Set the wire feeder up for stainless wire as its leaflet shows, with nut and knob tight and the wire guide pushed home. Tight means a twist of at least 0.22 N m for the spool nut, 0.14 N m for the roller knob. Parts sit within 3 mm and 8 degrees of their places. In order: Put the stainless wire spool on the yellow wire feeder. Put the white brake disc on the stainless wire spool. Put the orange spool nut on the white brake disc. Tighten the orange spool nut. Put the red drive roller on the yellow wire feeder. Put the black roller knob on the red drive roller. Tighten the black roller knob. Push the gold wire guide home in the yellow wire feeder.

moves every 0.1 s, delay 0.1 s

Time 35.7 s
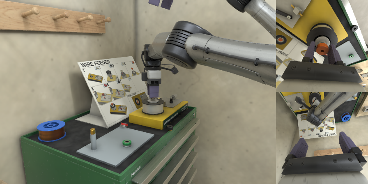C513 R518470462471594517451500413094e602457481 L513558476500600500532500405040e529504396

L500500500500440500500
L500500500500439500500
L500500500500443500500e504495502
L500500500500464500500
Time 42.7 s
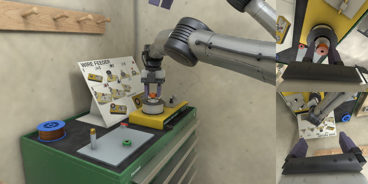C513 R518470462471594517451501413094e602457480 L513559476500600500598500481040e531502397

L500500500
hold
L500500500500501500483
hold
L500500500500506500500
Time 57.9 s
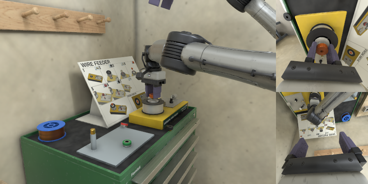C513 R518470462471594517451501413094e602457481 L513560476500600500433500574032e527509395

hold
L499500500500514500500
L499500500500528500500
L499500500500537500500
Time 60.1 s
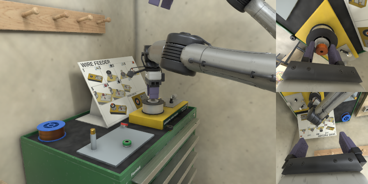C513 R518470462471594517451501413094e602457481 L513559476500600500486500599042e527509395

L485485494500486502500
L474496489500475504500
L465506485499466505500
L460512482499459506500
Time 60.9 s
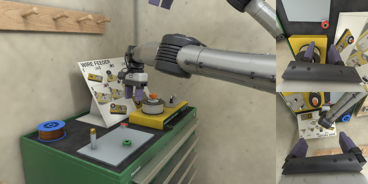C513 R518470462471594517451500413094e602457481 L488562464490599491415496553042e525514394

L489530494499487502500
L495530496
L499528498
L500523500
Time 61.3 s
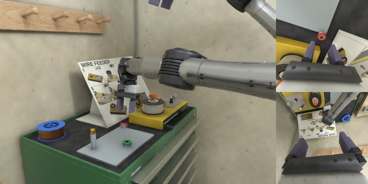C513 R518470462471594517451501413094e602457481 L484573462490599488408495538042e526521395

L501514500
hold
hold
hold
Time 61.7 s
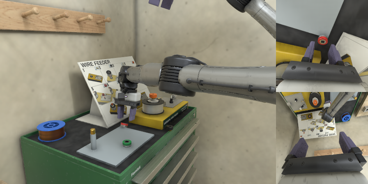C513 R518470462471594517451500413094e602457481 L484580462490599488408495539042e526524395

hold
hold
hold
L498506498502500499500e494497493
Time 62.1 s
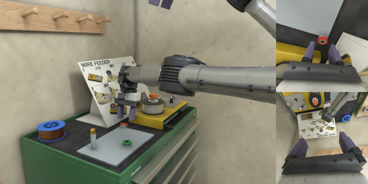C513 R518470462471594517451501413094e602457481 L484579462490599488408495539042e526524395

L497512495505500498500e483497485
L496515493504500498500e485501485
L497513494
L499508498
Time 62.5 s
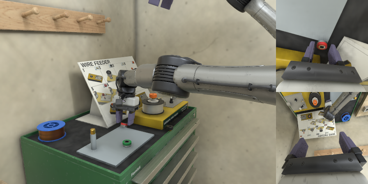C513 R518470462471594517451500413094e602457481 L483585459492599493408495538042e521524390

hold
L500500500
hold
L501500500500500500478
hold
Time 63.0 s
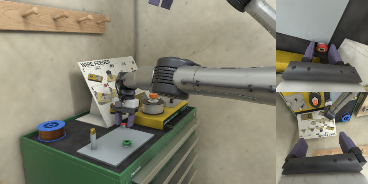C513 R518470462471594517451501413094e602457481 L483586459492599493408495538042e521525390

hold
hold
hold
hold
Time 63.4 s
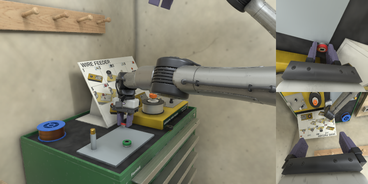C513 R518470462471594517451501413094e602457481 L483586459492599493408495538029e521525390

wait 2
L500487496501499499500
L500473491503496498500
L498462480508491497500
L499460470512487495500e460466440
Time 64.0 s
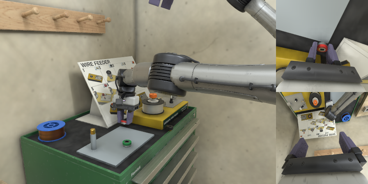C513 R518470462471594517451501413094e602457481 L483579457494600496406495535029e513517380

L499459462514484494500e463466431
L500460459515483493500e470470428
L500461459516483494500e477474428
L500463459516484496500
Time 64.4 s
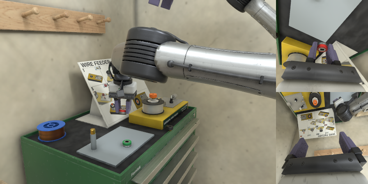C513 R518470462471594517451500413094e602457481 L483562441499599516401498512029e500504351

L500469465512488497500
L500477475507492498500
L500487487503496499500
hold
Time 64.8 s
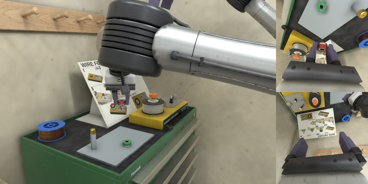C513 R518470462471594517451500413094e602457481 L483551429499595530400500496029e498500335

hold
hold
B500500498
B501500490
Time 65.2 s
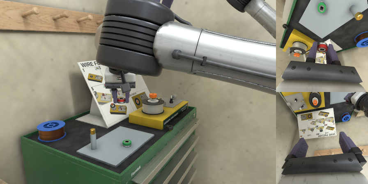C513 R518470462471594517450501413094e602457481 L483550428499595531400500496029e498500333

B502500477
B504500463
B505500451
B506500442
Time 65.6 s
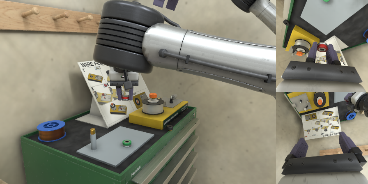C513 R524470471472594519444501417094e608457482 L487550439501595531400500503029e495500342

B507501434
L500500500 B508501428
B508501424
B508502422
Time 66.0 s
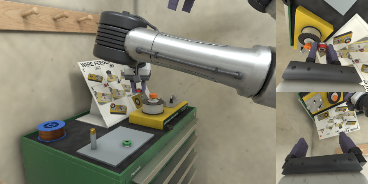C513 R543470491476594525429500430094e627457485 L501550467507595530403500523029e489500368

B508502423
B507502426
B506503432
B506503440
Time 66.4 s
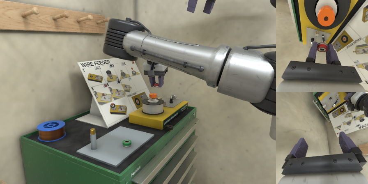C513 R571470509483594530414500450094e654457482 L525550497514595527411500546029e489500407

B505503449
B503502460
B502501472
B501501486
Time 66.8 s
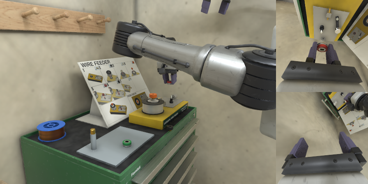C513 R586470514487594531408500460094e663457479 L538550508517595525417500556029e492500422

hold
hold
hold
hold
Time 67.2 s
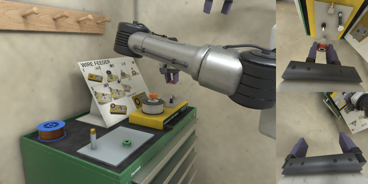C513 R587470515487594532408500461094e665457478 L539550509518595525418500557029e493500425

hold
hold
L499513500
L499525499
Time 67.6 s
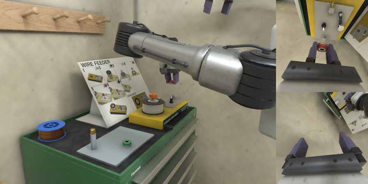C513 R587470515487594532408501461094e665457478 L539550509518595525418500557029e493500425

L498531498
L499526499
L499516500
L500505500
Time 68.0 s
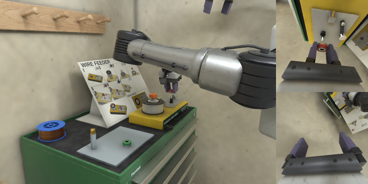C513 R587470515487594532408501461094e665457478 L539562508518595525418500557029e492506426

hold
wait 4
L500504500
L500509499
L500512499e499503499
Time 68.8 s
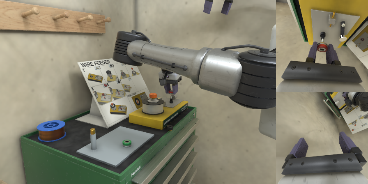C513 R587470515487594532408501461094e665457478 L539563508518595525418500557029e492507426

L500511500e500502500
L500510500e500505501
L500511500e500505501
L500512500e500506501
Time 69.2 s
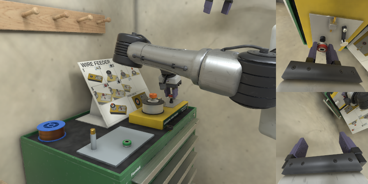C513 R587470515487594532408501461094e665457478 L539568508518595525418500557029e492509426

L500511500e501505502
L500507500e500503500
Le500500500
hold
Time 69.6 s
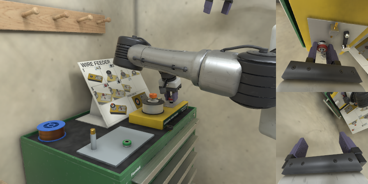C513 R587470515487594532408501461094e665457478 L539572508518595525418500557029e492510427

hold
L500501500500500500510
hold
hold
hold
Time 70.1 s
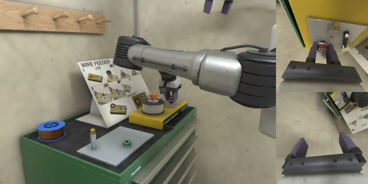C513 R587470515487594532408501461094e666457478 L539572508518595525418500557029e492510427

hold
hold
hold
hold
L500488499
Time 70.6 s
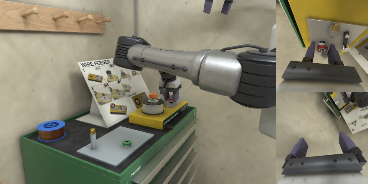C513 R587470515487594532408501461094e666457478 L539572508518595525418500557039e492510427

L499477496500498500500
L496475485499492500500
L494482471498485501500
L492487457496476501500e484475473
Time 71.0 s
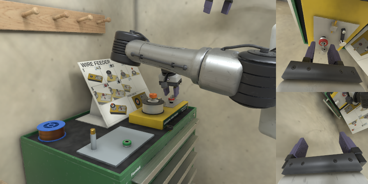C513 R587470515487594532408501461094e666457478 L538564504516595526414500551039e490506424

L491491449494469501500e484476471
L490494446494466501500e484481470
L490497445494466500500e485486470
L490500444493467499500
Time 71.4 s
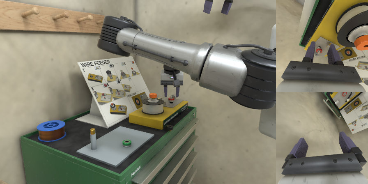C513 R587470515487594532408500461094e666457478 L534560483503597523400501509039e483497412

L490503444493467499500
L491508445493466498500
L491513447494466497500
L491522451494467497500e487509473
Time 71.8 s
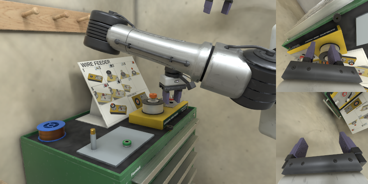C513 R587470515487594532408500461094e665457478 L531562459497599514408503460039e477495399

L493529459495470497500e489513479
L496531475497480497500e493517490
L498527489498490498500e496513498
L498517497e499508502
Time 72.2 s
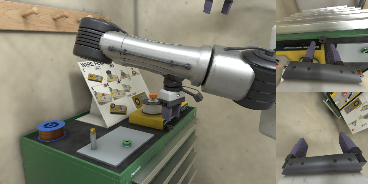C513 R587470514487594532408500461094e665457478 L528575445497600508429503430039e472502390

hold
hold
hold
hold
hold
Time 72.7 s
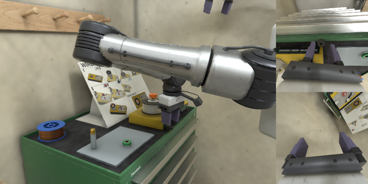C513 R587470515487594532408501461094e666457478 L528576444497600507429503429039e472503390

hold
L501507502496500499500
L502515504493500497500
L502518504
L501516501498500499500
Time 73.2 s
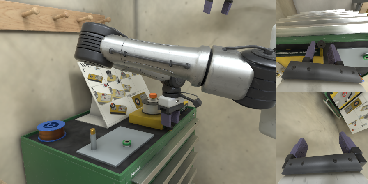C513 R587470515487594532408501461094e666457478 L528580446500600501429500429039e473505394

L500510499
hold
hold
hold
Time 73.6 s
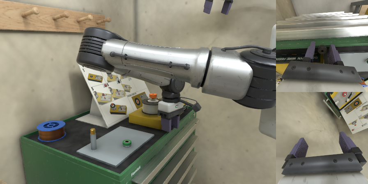C513 R587470515487594532408501461094e666457478 L529584446500600500429500429039e473507395

L500500500500500500475
hold
hold
hold
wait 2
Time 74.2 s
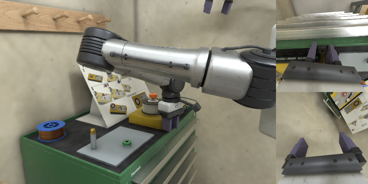C513 R587470515487594532408501461094e666457478 L529584446500600500429500429027e473507395

hold
hold
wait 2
L502490502500499500500
L506480506500496500500
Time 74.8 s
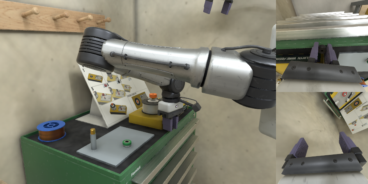C513 R587470515487594532408501461094e666457478 L529584446500600500429500429023e473507395

L513476517500486500500e510483516
L520477528500476500500
L522478537500469500500
L520479542500466500500
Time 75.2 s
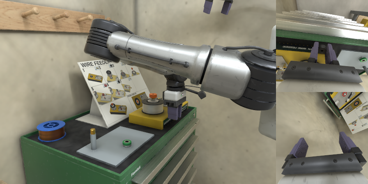C513 R587470515487594532408501461094e665458478 L535574454500600500449500414023e477501401

L516481545500466500500
L513482546500466500500e524488531
L509484548501465500500e524490529
L505486550501465500500e524493527
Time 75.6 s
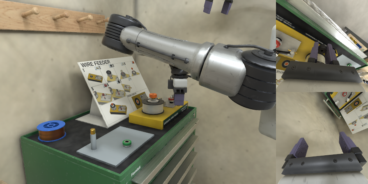C513 R587470515487594532408501461094e665457478 L541565476500600500505500400023e489495419

L501488550501465500500e524497526
L498489550501465500500e525500526
L494492549501467500500e525502525
L492496546500472500500e524504522
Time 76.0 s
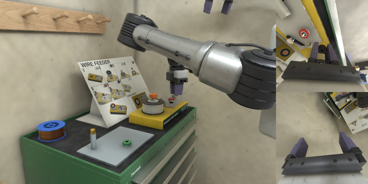C513 R587470515487594532408501461094e665457478 L541561495500600500548500412023e497494427

L493503533500482500500
L495509519501492501500
L497508507501498501500
L498503502
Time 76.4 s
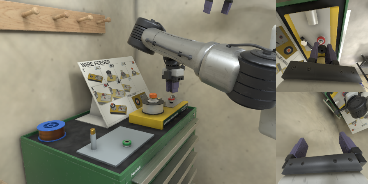C513 R587470515487594532408501461094e665457478 L539562507500600500566500425023e504497435

hold
hold
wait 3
L500505500
L500510500499500501500
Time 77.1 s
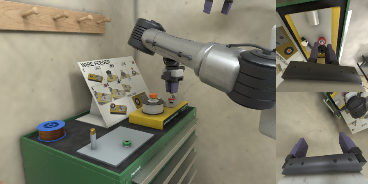C513 R587470515487594532408501461094e665457478 L538562507500600500566500425023e505497435

L500513500
L500511500
L500507500
hold
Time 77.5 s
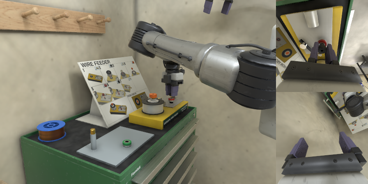C513 R587470515487594532408501461094e665457478 L538567507499600499566500425023e505500436

hold
L500502500500513500500
L500502500500529500500
L500502500500543500500e498505500
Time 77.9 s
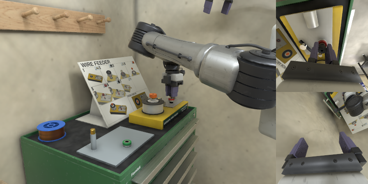C513 R587470515487594532408501461094e665457478 L538567507499600499561500421023e505500436

L500502500500553500500
L500502500500558500500
L500501500500558500500e496508499
L500501500500558500500
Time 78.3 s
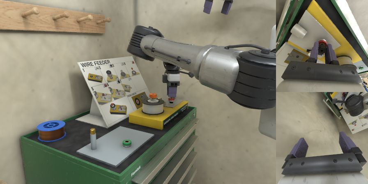C513 R587470515487594532408500461094e665457478 L538567507498600500494500400023e503503436

L500501500500559500500e497506499
L500501500500558500500
L500501500500558500500e498506500
L500501500500558500500
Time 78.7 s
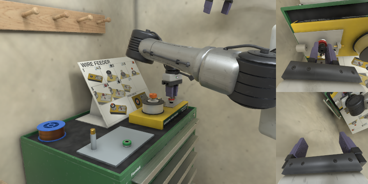C513 R587470515487594532408500461094e665457478 L538567507499600501421500438023e502506435

L500501500500559500500e498504499
L500501500500559500500
L500500500500558500500
L500500500500558500500e499505500
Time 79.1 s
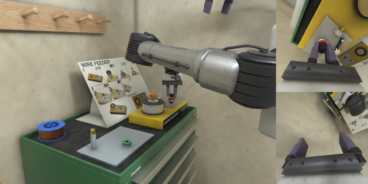C513 R587470515487594532408501461094e665457478 L538567507501600501402500519023e501508435

L500500500500558500500
L500500500500558500500
L500500500500558500500e500503500
L500500500500558500500
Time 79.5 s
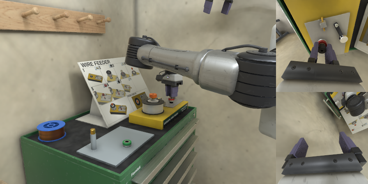C513 R587470515487594532408501461094e666457478 L538567507502600500459501591023e501511435

L500500500500558500500
L500500500500558500500e500504500
L500500500500558500500
L500500500500558500500e501502501
